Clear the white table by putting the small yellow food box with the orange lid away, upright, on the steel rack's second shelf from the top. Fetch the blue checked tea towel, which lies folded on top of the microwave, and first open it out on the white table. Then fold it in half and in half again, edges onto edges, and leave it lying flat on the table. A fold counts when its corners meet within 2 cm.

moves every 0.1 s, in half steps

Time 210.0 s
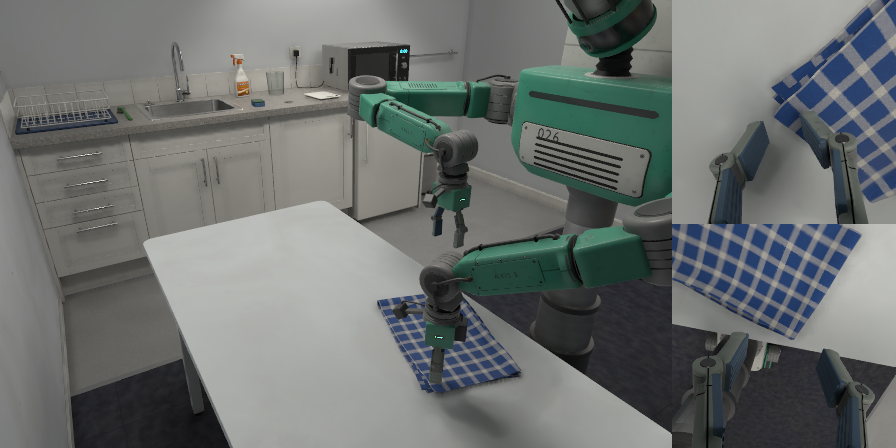C525 R569624498501600500450500587060e526555569 L552663428500600500528500596031e618571389

L508518489500500500495
L509528487
L507532487
L507530492
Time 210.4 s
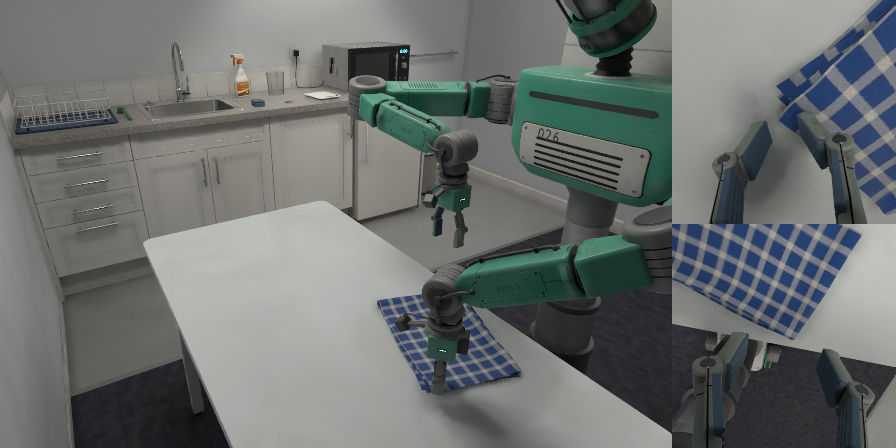C525 R569624498501600500450500587060e526555569 L553669426500600500528500596026e618573389

L504524498
L503516501e501522506
L503512501
hold
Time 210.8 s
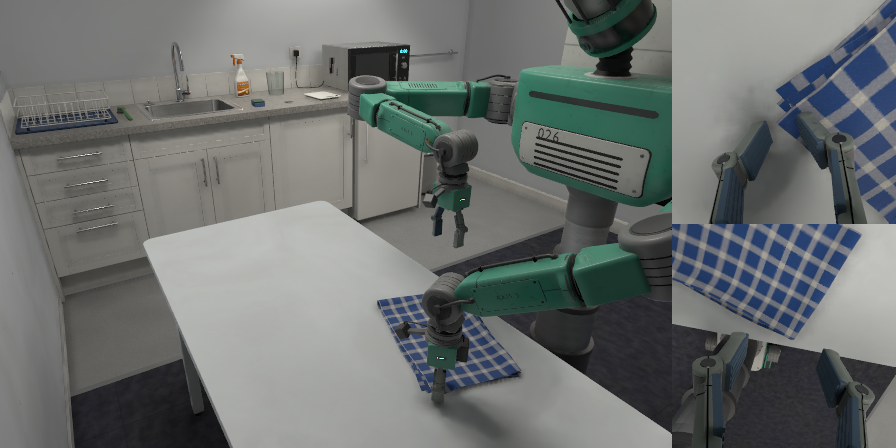C525 R569624498501600500450500587060e526555569 L553673426500600500528500596026e619577390

L502502499500500500493
L504502503
L505502504500500500487
L505502506
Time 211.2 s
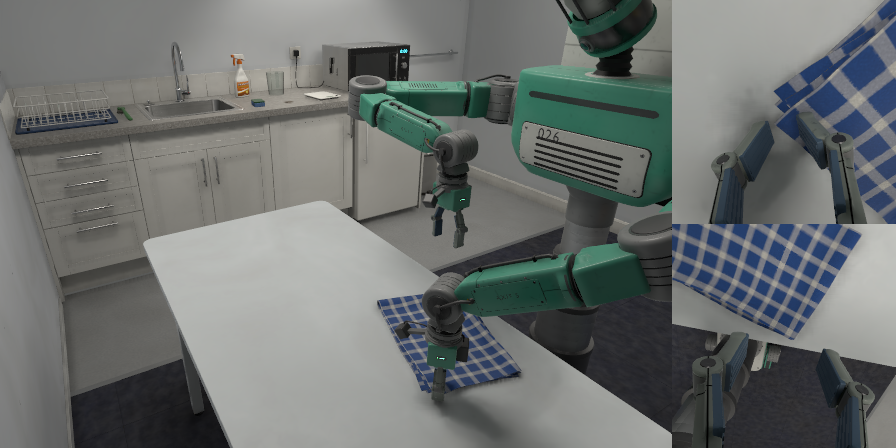C525 R569624498501600500450500587060e526555569 L554673426500600500528500596024e618577390

L506500508
hold
L504498503500500500493
L503496505500500500493
